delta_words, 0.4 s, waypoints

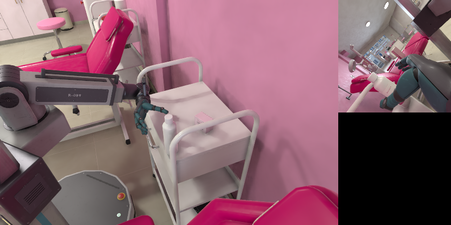R -92 568 655, 75 0 -66, -66 1 -75, 93, tips 15 -10 122, 21 103 119, 4 105 123, -13 105 119, -28 102 98. Camera 1453, -4 63 77, 100 7 0

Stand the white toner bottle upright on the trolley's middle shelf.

R right 13 down 9 near 11 close 2t500505500i500496501m500495500r500495500l500497502
